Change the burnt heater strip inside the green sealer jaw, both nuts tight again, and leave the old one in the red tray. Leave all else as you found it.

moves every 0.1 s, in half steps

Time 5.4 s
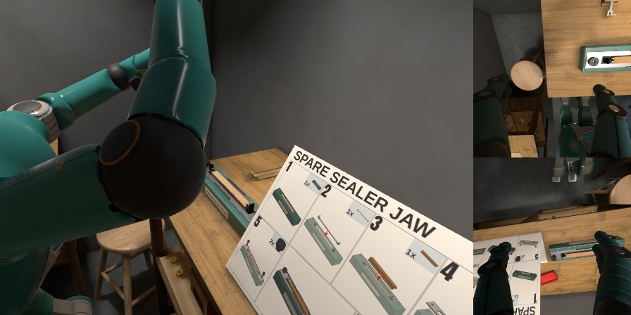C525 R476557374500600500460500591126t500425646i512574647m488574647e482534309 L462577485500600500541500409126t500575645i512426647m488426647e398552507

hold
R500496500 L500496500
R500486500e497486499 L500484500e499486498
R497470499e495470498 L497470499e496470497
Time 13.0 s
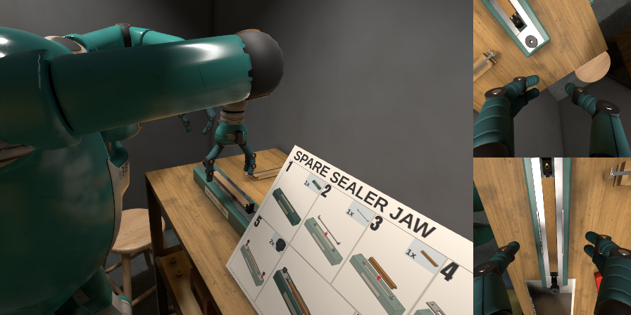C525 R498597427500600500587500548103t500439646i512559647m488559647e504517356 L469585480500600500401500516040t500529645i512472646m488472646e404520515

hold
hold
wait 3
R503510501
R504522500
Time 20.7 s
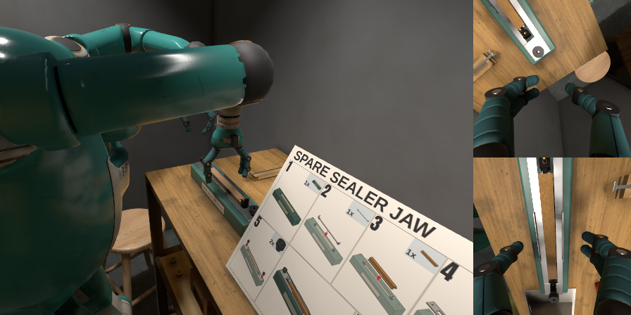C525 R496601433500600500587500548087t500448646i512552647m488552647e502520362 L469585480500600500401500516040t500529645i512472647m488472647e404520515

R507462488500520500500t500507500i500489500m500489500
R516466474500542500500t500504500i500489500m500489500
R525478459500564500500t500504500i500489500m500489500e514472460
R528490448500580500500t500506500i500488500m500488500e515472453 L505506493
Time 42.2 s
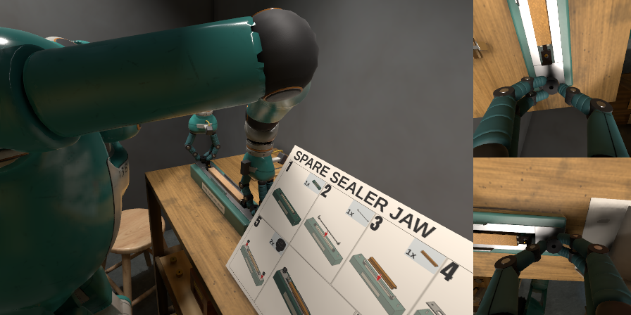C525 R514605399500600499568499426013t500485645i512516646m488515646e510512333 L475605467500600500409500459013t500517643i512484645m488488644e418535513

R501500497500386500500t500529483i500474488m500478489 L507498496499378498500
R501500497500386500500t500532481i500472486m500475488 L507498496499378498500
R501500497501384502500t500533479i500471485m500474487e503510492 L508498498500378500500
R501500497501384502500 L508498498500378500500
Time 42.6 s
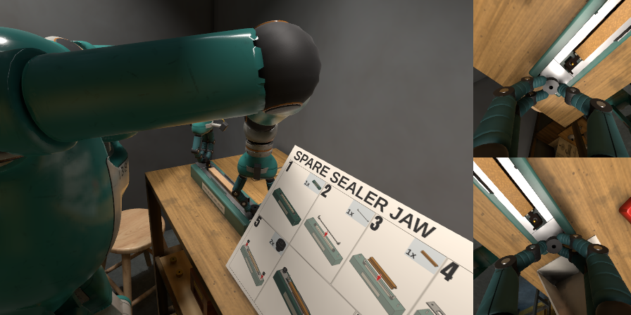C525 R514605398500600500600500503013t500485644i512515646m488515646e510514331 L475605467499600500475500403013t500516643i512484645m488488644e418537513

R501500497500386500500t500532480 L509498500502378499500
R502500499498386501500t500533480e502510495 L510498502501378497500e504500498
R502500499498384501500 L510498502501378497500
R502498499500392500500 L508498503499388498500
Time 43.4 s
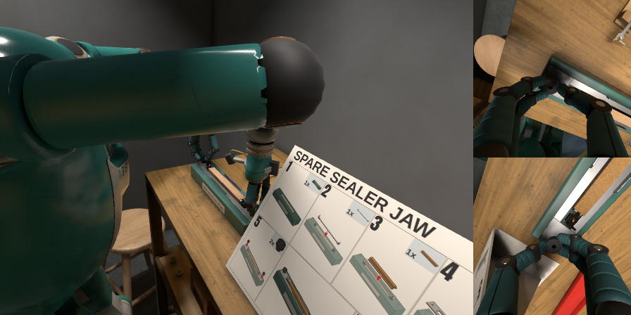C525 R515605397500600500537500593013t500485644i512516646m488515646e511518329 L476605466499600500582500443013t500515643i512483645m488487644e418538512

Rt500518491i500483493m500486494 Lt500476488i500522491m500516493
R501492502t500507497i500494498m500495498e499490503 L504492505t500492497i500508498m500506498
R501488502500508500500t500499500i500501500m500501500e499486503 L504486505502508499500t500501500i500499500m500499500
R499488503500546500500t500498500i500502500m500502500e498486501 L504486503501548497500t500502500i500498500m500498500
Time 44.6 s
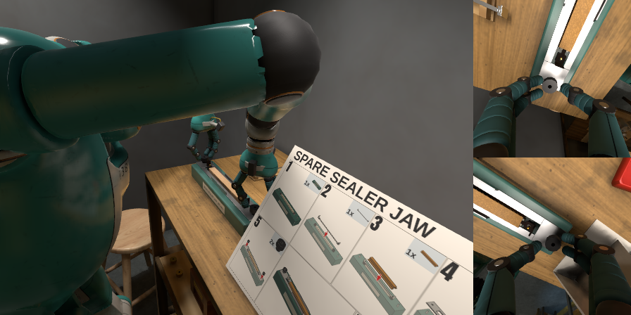C525 R515603398500600500585500447031t500475645i512523647m488523646e510512332 L476603467500600500425500434026t500521644i512478646m488478646e418536513

R503498501499614498500 L499500503500620500500t500502501
R500502500500616500500e496484511 L499502503500620500500t500502501
R501500502500608500500 L501500502500612500500i500499500e502490499
R500500500500568500500 L500500500500570500500t500502500m500499500
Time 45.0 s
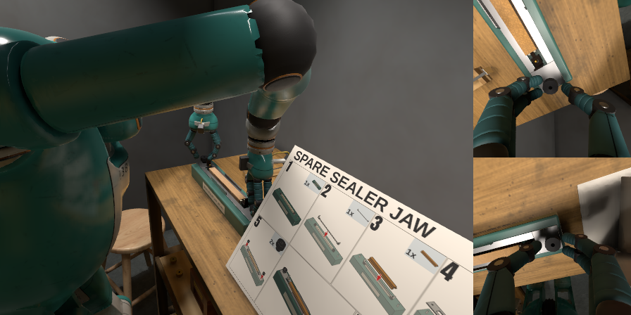C525 R515603399500600500522500402031t500475645i512523647m488524646e509508334 L476603467500600500401500511029t500523645i512477646m488477646e418534513

L500498500500526500500
R499502498500504500500 Lt500501500
hold
hold
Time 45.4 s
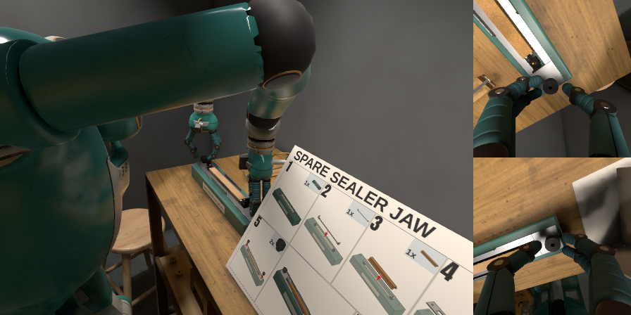C525 R515603398500600500517500402031t500475645i512523647m488524646e509508334 L476603467500600500401500516031t500525645i512477646m488476646e418534513

R500506500t500503500i500496500m500497500 L501506502t500497500i500503500m500504500
R500510500t500511500i500490500m500489500 L501512502t500490500i500510500m500511500
R501508502t500508498i500493498m500494499 Lt500492498i500506499m500506499
R501502502t500501500i500497500m500498500 Lt500499500i500501500m500502500
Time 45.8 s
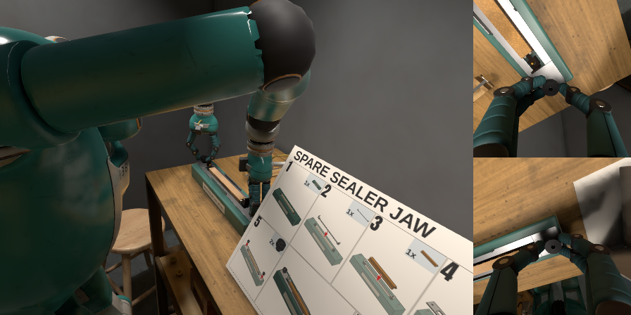C525 R515605399500600500518500402019t500482645i512518646m488517646e509509334 L476604467500600500401500515018t500518645i512483646m488482646e418535513

Rt500501500i500499500m500499500 Lt500498500i500501500m500502500
R500500500500492500500t500515494i500487496m500488496 L500500500500492500500t500484494i500513496m500514496
R500500500500452500500t500527488i500478491m500479492 L500500500500450500500t500470485i500524490m500524490
R499500498500408500500t500522489i500481492m500483493 L501500497500406500500t500470483i500524489m500525488
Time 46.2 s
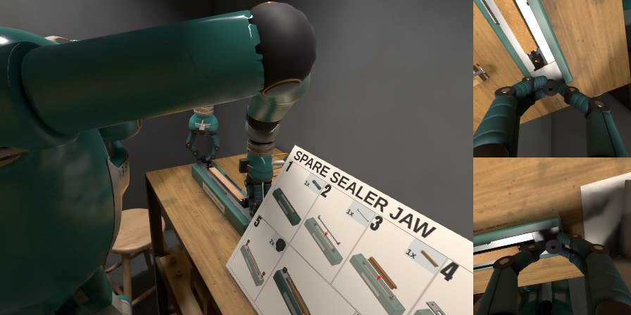C525 R515605399500600500532500405015t500484644i512515646m488515646e509510334 L476605467500600500400500500014t500516644i512485646m488484646e418535513

R499498498500388500500t500524488i500480491m500481492 L501500497500384500500t500470483i500524489m500525488
R499498498500386500500t500526486i500480491m500480491e503510492 L501500497500380500500t500469481i500525488m500527487
R501498497500386500500t500529483i500477489m500477489 L501498497500380500500t500467479i500526487m500528486
R501498497500386500500t500532481i500474487m500475488 L501498497500380500500
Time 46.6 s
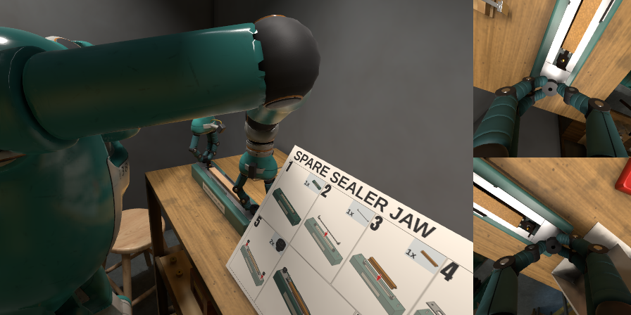C525 R514605398500600500596500471013t500484644i512514646m488514646e510513332 L476605467500600500445500417013t500515644i512485645m488484646e418537513

R501498497500384500500t500533480m500474487e503508492 L501498497500380500500t500467480e502500499
R503498496500384500500i500474487 L500498500500380500500i500527487
R503498496500384500500 L500498500500380500500
R503498496500386500500e504508494 L500498500500380500500
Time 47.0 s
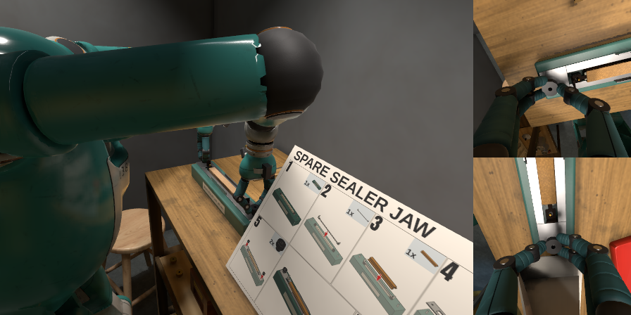C525 R514605398500600500584500554013t500484644i512514646m488514645e511515330 L477605467500600500531500405013t500515644i512485646m488485646e418538512

R502498499500386500500 L498498501500380500500
R502498499500394500500 L498498501500388500500
R502498499500432500500 L497498499500430500500
L497498499500474500500
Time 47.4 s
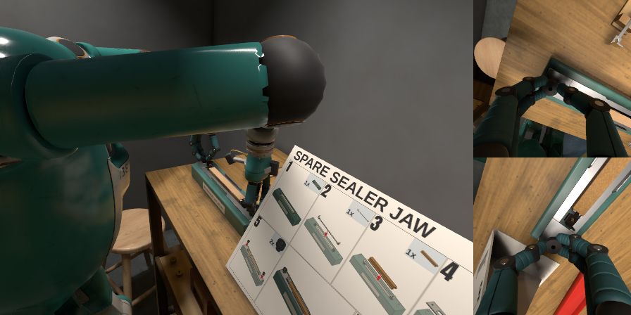C525 R515605398500600500537500593013t500484644i512514646m488514645e511517329 L477604467500600500582500443013t500515644i512485645m488485646e418539513

R500498500500496500500
hold
Rt500526486i500480491m500480491 L496496497t500474486i500520491m500522490
R502492499t500509497i500493498m500493498 L496492497t500491497i500507498m500508498
R503486501498508501500t500499500i500501500m500501500 L496486497500510500500t500501500i500499500m500499500
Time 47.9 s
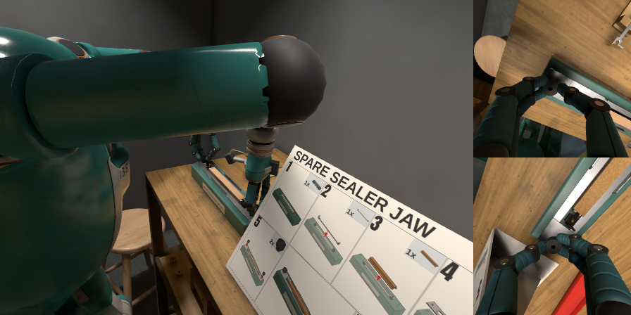C525 R515605398500600500537500593015t500483644i512515646m488515646e511517329 L477604467500600500582500443014t500516645i512485646m488484646e418539513

R501486502500548500500t500498500i500502500m500502500e495482504 L497486499500550500500t500502500i500498500m500498500
R500488500500592500500t500497499i500502499m500503499e494478505 L497488499500596500500t500502499i500497499m500497499
R497494499500612500500t500497499i500503499m500504499e496484506 L497496499500616500500t500503499i500497499m500497499
R498506501500614500500t500495500i500506500m500506500 L497504499498620501500t500505500i500495500m500495500
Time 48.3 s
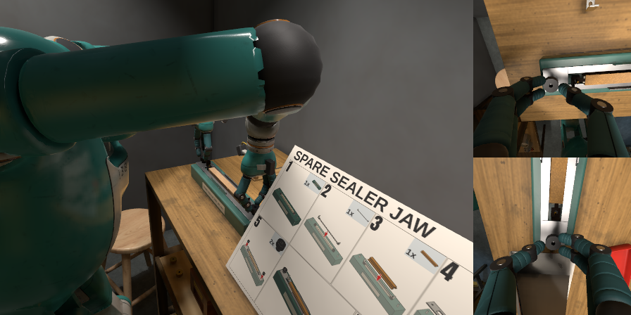C525 R515603398500600500587500550022t500479644i512518646m488518645e510514330 L476603467500600500527500404021t500519644i512481645m488481646e418537513

R499504503500614500500t500496501m500505501 L498504501498620501500t500505501i500495501
R501498502500616500500m500504501e495486509 L500498500500620500500t500504501i500496501e500488500
R498500501500616500500t500499501 L498498501500620500500
R498500501500616500500 L498498501500620500500
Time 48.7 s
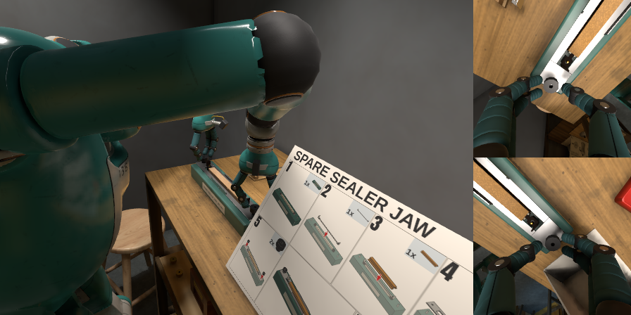C525 R515603398500600500594500467030t500476645i512523646m488523646e510512331 L476602467500600500441500419029t500524645i512477646m488477646e418536513

R500502500500616500500e497484508 L498502501500620500500
R503498501500614500500 L501500502500620500500
R501498502500614500500 L501500502500620500500
R501498502499606498500e495482512 L501500502500612500500
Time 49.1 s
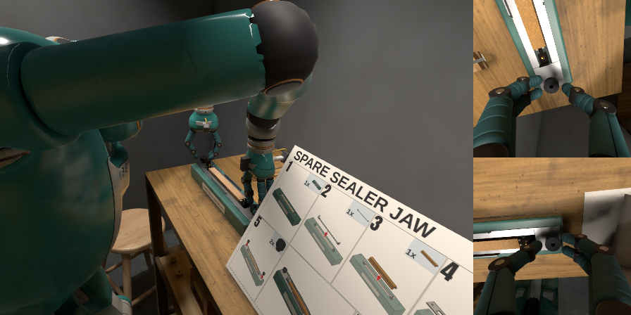C525 R515603398500600500546500411030t500476645i512523646m488523646e509509333 L476603467500600500401500484029t500524645i512477646m488477646e418535513

R500500500499568498500 L500500500500570500500
R500500500500526500500 L500500500500526500500
R500500500
hold
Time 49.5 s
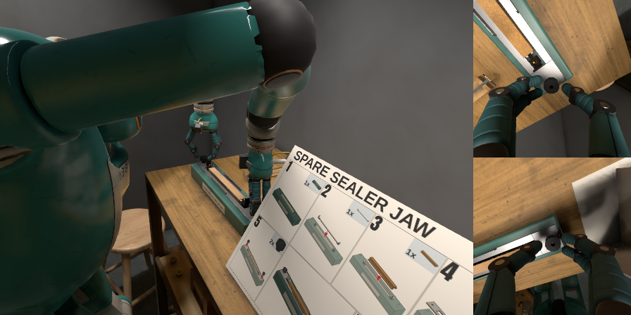C525 R515603398500600500517500402030t500476645i512523646m488523646e509507334 L476603467500600500401500516029t500524645i512477646m488477646e418535513

Rt500504500i500497500m500497500 Lt500497500i500504500m500504500
R500506500t500508500i500493500m500493500 L500506500t500493500i500507500m500507500
R500512500t500509497i500493498m500493498 L500510500t500492497i500507498m500507498
R500510500t500502500i500498500m500498500 L502508499t500499500i500502500m500502500
Rm500496500 L502504499i500504500
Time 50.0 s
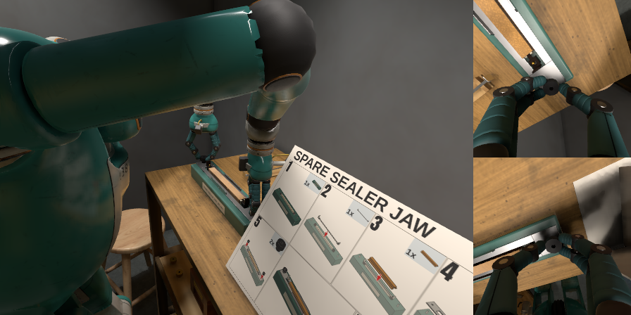C525 R515605399500600500518500402019t500482645i512518646m488518646e509508334 L476604467500600500401500515019t500519644i512483645m488482646e418536513

Rt500509498i500494499m500494499 Lt500503501m500498501
R500502500500492500500t500523489i500483493m500483493 L500500500500492500500
R500500500500452500500t500531482i500476489m500478489 L500498500500450500500t500491497i500506498m500507498
R499500498500408500500t500525487i500481492m500482492e503510492 L500500500500406500500t500479491i500514494m500517494e499498498
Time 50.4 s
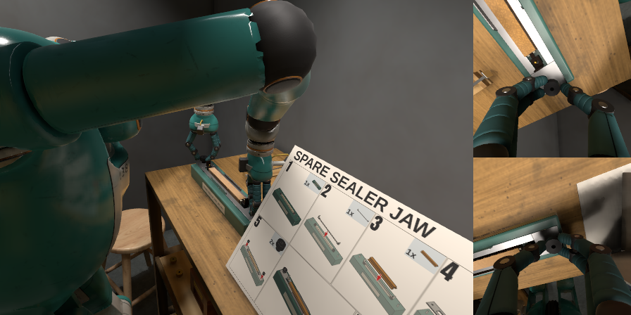C525 R515605399500600500524500403015t500484644i512517646m488515645e509509334 L476604467500600500400500508021t500521645i512485646m488481646e418536513

R499498498500390500500i500481493 L500500500500384500500t500470485i500521490m500524490
R499498498500386500500t500527485i500478491m500480491 L500498500500380500500t500470484i500523488m500524489
R501498497500384500500t500530483i500476490m500477490e504510489 L500498500500380500500t500468481i500525486m500525487
R501498497500384500500t500533480i500473487m500475488 L502498499500380500500
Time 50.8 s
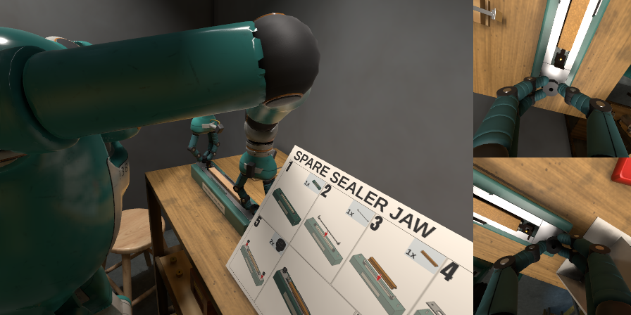C525 R514605398500600500592500461014t500485644i512516645m488515645e510512332 L476604467500600500436500423013t500516644i512487645m488485645e418537513

R501498497500384500500 L502498499500380500500i500525487
R501498497501386502500e502510490 L502498499500380500500
R502498499501386502500m500475488 L502498499500380500500
R502498499500384500500 L502498499500380500500
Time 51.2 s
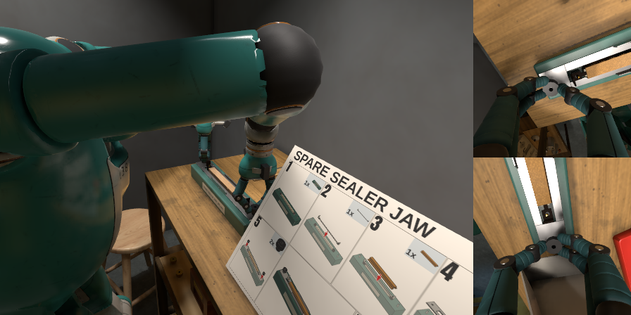C525 R514605398500600500590500544013t500485644i512516645m488515645e511515330 L477604467500600500520500402013t500516643i512487645m488485645e418539512

R502498499500384500500e503508496 L502498499500380500500e502500499
R503498501500392500500 L501498497500388500500
R501498502500432500500 L499498498500430500500
L501498497500474500500
